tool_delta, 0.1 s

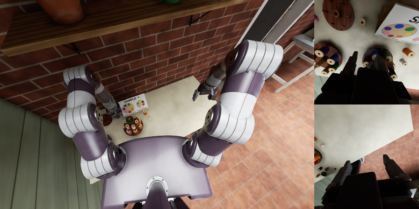R 296 605 406, 0 100 0, 100 0 10, 94. L -307 788 363, 0 100 -2, 90 1 44, 51. Base. Camera 1737, 0 86 51, 100 0 0

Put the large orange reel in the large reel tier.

R500500500 L503558509499502506501 B500500500
